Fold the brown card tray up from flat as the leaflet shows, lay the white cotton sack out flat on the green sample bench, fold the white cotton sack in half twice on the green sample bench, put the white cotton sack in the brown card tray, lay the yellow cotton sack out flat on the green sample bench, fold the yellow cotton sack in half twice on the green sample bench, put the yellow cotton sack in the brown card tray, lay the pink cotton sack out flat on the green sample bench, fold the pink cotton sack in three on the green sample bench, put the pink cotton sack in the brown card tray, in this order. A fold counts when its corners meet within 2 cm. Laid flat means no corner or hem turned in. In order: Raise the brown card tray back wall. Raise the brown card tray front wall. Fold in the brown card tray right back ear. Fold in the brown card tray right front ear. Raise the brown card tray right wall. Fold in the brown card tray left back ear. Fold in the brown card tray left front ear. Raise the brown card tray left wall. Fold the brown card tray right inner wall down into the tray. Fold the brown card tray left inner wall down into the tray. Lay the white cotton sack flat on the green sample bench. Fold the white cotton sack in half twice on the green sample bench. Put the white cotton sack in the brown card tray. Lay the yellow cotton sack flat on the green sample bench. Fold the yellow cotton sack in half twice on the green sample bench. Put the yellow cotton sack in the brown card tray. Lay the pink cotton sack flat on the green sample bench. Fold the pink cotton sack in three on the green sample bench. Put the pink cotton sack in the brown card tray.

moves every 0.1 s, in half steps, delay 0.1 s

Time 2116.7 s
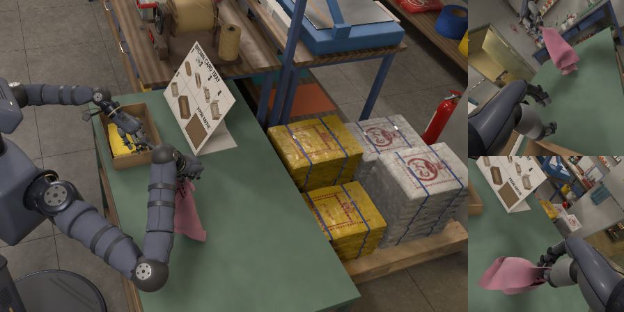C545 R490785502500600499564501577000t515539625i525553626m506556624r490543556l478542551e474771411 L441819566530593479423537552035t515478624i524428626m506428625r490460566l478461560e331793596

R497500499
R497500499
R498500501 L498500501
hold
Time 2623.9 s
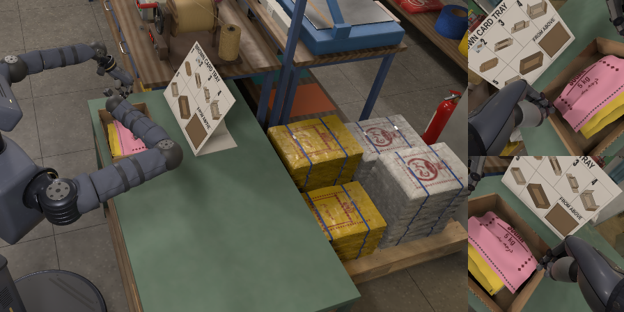C545 R440820584488599499580510559000t516560618i525545623m505540619r490542557l478541552e476763507 L418820639491599492401490486000t516447621i525452624m506454623r489458557l478459552e333765598

Rt503516490i495490495m500495497 Lt503480488i494513494
Rt504518488i495488494m499494496
Rt505517489i496486493r500500499l500500499 Li494511494
Rt505516490m500496497 Lt502482490i494510495m499510494
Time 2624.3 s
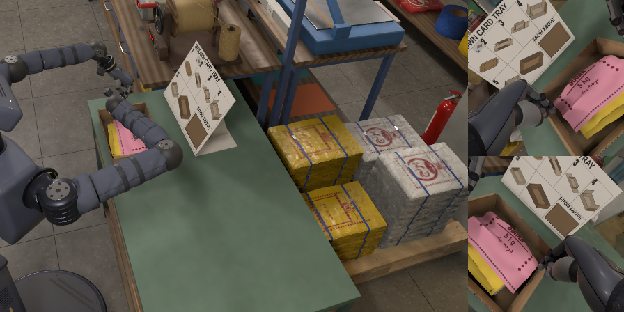C545 R440820584488599499580510559000t515561617i522547624m505539619r490542558l479541552e476763507 L418820639491599492401490486000t517446620i526453624m506454623r489458557l478459552e333765598

Rt503510494i497489495m500498499 Lt502481489r500500501
Rr500500501l500500501 Lt502480488i494511495m499511493
Rt504513492i497487494m500497499 Lt502483490i494510495m499509494
Rt505514491i497486493m500497498
Rt505512492i498487493 Lt503481489i494513494m499510494
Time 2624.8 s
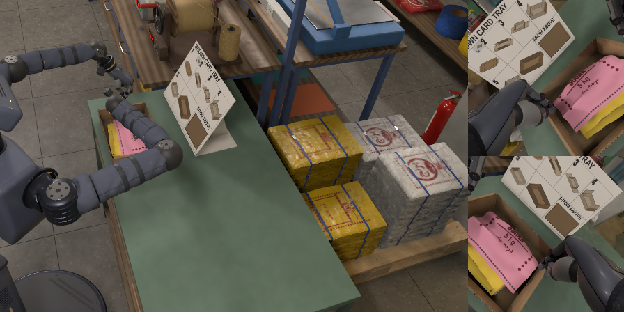C545 R440820584488599499580510559000t514561617i521548624m505539619r490542558l478541552e476763507 L418820639491599492401490486000t516445620i525452625m505454623r490458558l478459552e333765598

Rt504510494i497489495m500498499 Lt503478486i493513493m499511493
Rt504513491i496489494m500497498 Lt503480487i493511494m499508495r500500499
Rt505516489i497486493m500495497r500500499 Lt502484490i494510495m499505497
Rt504513491i497487493m500497498 Lt503481488i494510495m499506496
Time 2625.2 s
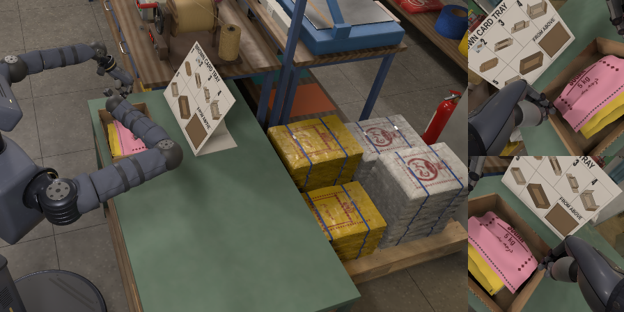C545 R440820584488599499580510559000t514561617i522547624m505539619r490542558l478541553e476763507 L418820639491599492401490486000t516444619i525454624m505458620r490458558l478459552e333765598

Rt504514490m500496497l501500499 Lt502482489
Rt505515489i496487493m499495497 Lt502484491i494509496m499505498
Rt506519486i496484491m499494496l500500499 Lt502483489i494510495m499506497
Rr499501499 Lt502483490
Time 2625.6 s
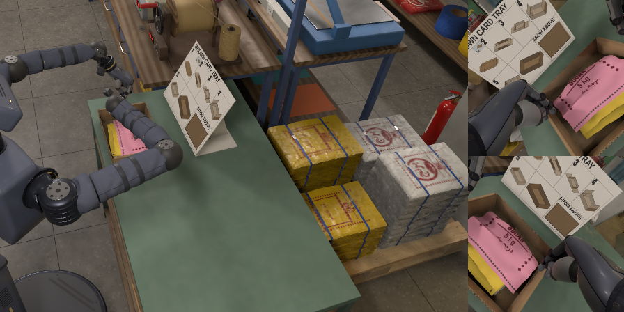C545 R440820584488599499580510559000t514562616i522545623m505538618r490542557l479541552e476763507 L418820639491599492401490486000t516444619i525453624m505458620r490458557l478459552e333765598

Rt504515490i496488493m500496497 Li496513494m500504498
Rt504514491i496488494m500496498 Lt505480487i496515492m499505497
Rt504515490i496488494 Lt504480487i495514493
Rt505516488i496487493m499495497 Lt504482488i494510494
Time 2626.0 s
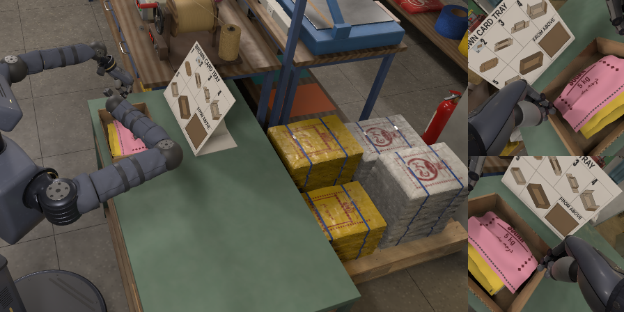C545 R440820584488599499580510559000t515563616i523544622m505538618r490543557l478541552e476763507 L418820639491599492401490486000t515444619i525454624m505459620r490458557l478459552e333765598

Rt504512492i496488494m500497498 Lt503483489
Ri496489494 Lt503483490i495510495m499504498
Ri496489494 Lt503482488m499506496
Rr500500501 Lt502484490i495509496m499505497
